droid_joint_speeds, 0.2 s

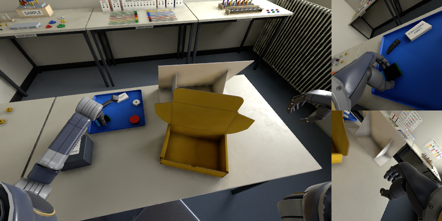R joints 102 88 -83 89 115 -64 -43, 410 -477 1051, 8 4 -100, 90 42 9, 32, tips 15 23 124, 21 70 125, 4 70 125, -12 71 122, -27 73 109. L joints 62 42 -78 96 9 -84 61, 515 330 869, 0 0 -100, -77 -64 0, 46, tips 15 -14 125, 24 -74 125, 6 -76 125, -10 -41 66, -21 -39 60. Torso joints 605. Base. Head 0 52. Camera 107 -1 1460, 62 0 -78, 0 -100 0

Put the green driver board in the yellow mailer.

[0.00, 0.00, 0.00, 0.00, 0.00, 0.00, 0.00, 0.67, 0.000, 0.000, 0.000, 0.000, 0.000, 0.000, 0.000, 0.000, 0.000, 0.000, 0.000, 0.000, 0.000, 0.000, 0.000, -0.01, 0.01, 0.02, 0.02, 0.01, -0.03, -0.01, 0.70, 0.000, -0.002, -0.002, 0.000, 0.001, 0.000, 0.000, 0.015, 0.000, 0.000, 0.000, 0.000, 0.000, 0.000, 0.000, 0.000, 0.000, 0.000, 0.00, 0.00, 0.00]
